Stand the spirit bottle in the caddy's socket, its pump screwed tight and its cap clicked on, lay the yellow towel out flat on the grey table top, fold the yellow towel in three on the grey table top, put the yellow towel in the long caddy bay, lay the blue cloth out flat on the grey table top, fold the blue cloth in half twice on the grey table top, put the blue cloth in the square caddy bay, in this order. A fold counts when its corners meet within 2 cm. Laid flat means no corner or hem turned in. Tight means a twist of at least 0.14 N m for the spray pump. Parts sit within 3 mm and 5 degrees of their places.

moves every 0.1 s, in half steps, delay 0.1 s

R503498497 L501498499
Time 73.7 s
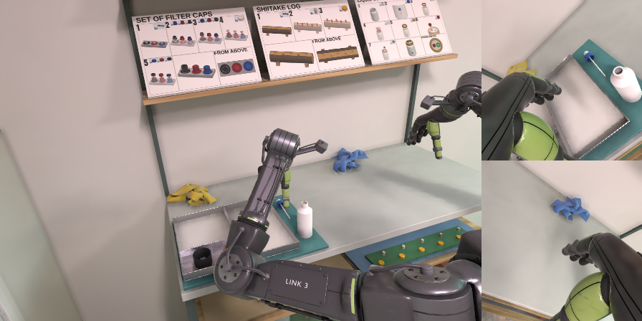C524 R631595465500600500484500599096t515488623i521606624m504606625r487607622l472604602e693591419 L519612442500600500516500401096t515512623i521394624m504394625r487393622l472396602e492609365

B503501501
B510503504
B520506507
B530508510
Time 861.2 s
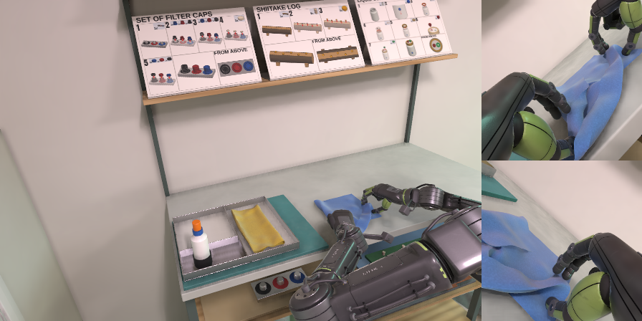C524 R609665497468585542448447567030t515525624i524570625m506570625r490540566l479539559e711655444 L574666465506585553491553416030t515475625i524430625m506430625r490460566l479461560e527627355

R524502488500502500500 L503500500501494501500
R529502486500504500500t499495501 L504500499499494501500
R531502486500504500500 L506500500500494500500t500504501
R530500488500504500500 L507500502500494500500
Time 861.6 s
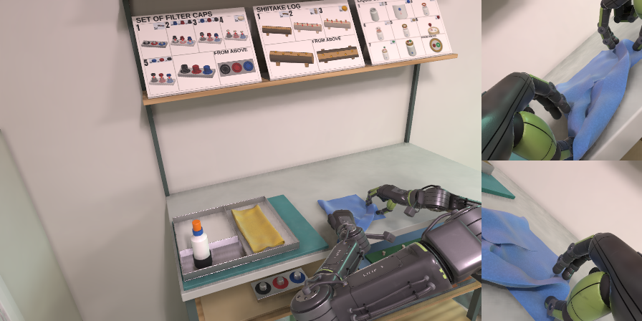C524 R613665495469585543449447568030t516525624i524570625m506570625r490540566l479539559e714656442 L574666465504585553494553416031t515475624i524430625m506430625r490460566l479461560e528628356

R530502488500504500500 L507500502500494500500t501504501
R530502488t498494501 L510500502500494500500
R531502486500504500500 L510500502500494500500
R533502488 L510502502500494500500
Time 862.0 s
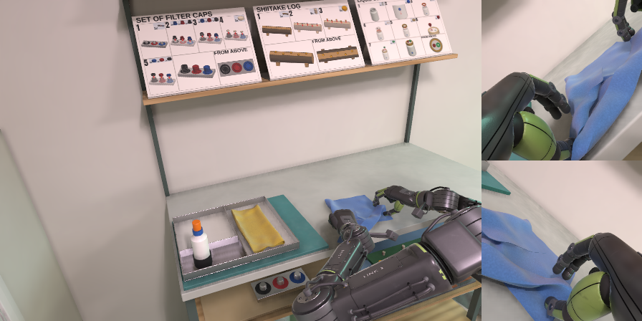C524 R619665492469585544451447569030t516525624i524570625m506570625r490540566l479539559e719657439 L574665465502585553497553415032t514476624i524430625m506430625r490460566l479461560e529630357

R531502489500504500500 L510502502500494500500t502504500
R531502489500504500500 L511500503500494500500
R531502489t498494500 L514500503500494500500
R531502489500504500500 L514500503500494500500
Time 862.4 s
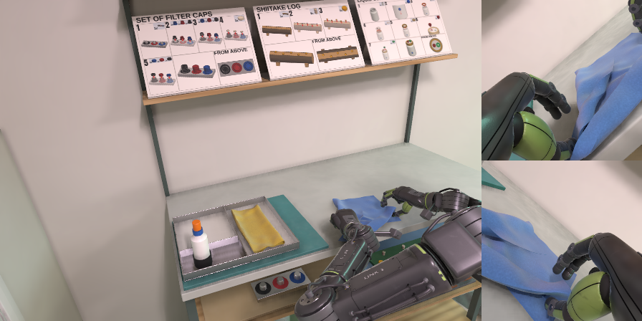C524 R625665490470585545453447570030t515524625i524570625m506570625r490540566l479539559e724658437 L576665466499585553501553415032t514477624i524430625m506430625r490460566l479461560e531633358

R531502489 L517500503500494500500
R531502489499504499500t499494500 L518500502500494500500t502502501
R533502491499504499500 L520502503501494501500
R531502492500504500500 L520502506501494501500
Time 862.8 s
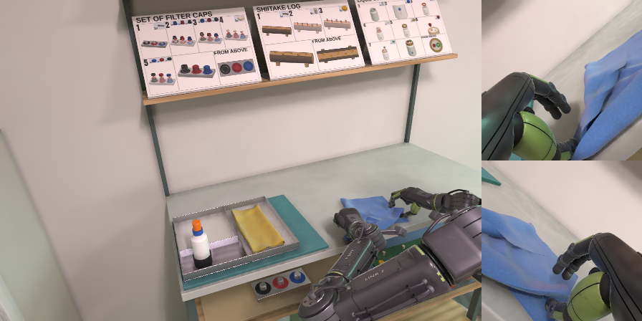C524 R631665488472585545455447572031t515523624i524570625m506570625r490540566l479539559e729658434 L579665466497585553505553415033t515477624i524430625m506430625r490460566l479461560e533637360

R531502495t499495501 L520500506500494500500
R533502496500504500500 L523500506500492500500
R533502499 L524500507
R528502500500504500500 L524500507500494500500
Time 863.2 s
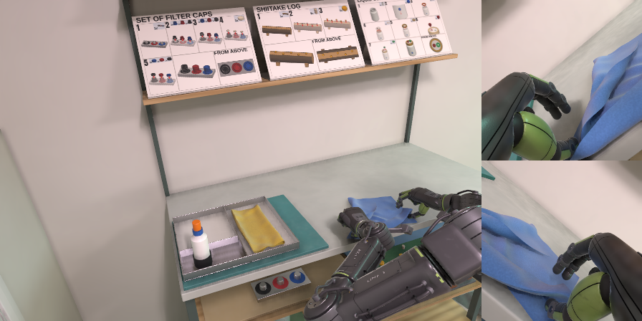C524 R637665486473585546457447573032t515523624i524570625m506570625r490540566l479539559e735657431 L582665468494585553509553416032t515476624i524430625m506430625r490460566l479461560e537642364

R524502502 L520500506
R516502502t499496501 L514500503
hold
hold
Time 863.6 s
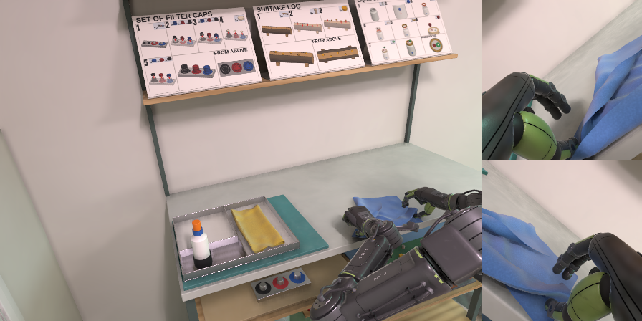C524 R642665486473585546458447574032t515523624i524570625m506570625r490540566l479539559e739656430 L586665469493585553511553416032t515477625i524430625m506430625r490460566l479461560e540646367

hold
R503502500
hold
L500498500t500502500
R501502499500498500500 L501486501500502500500
R501502499500496500500 L503474500500504500500
R501502499501492499500 L504464501500508500500t500499500
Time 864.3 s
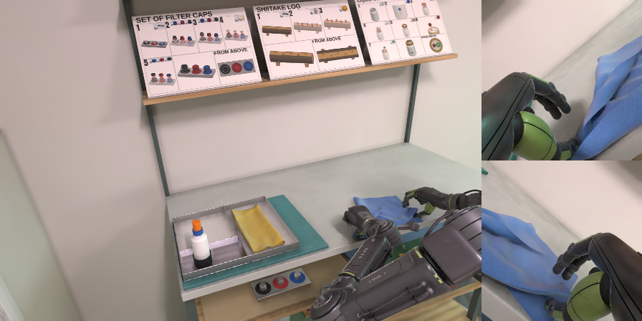C524 R642665486473585546458447573031t515523625i524570625m506570625r490540566l479539559e739655430 L586665469493585553511553416033t516478625i524430625m506430625r490460566l479461560e540645367

R501502499501490499500 L510460504500512500500
R501502499500490500500 L520460512500520500500
R501502499499490499500 L529466522500528500500
R501502499499490499500t499496500 L536474532500530500500t499499500
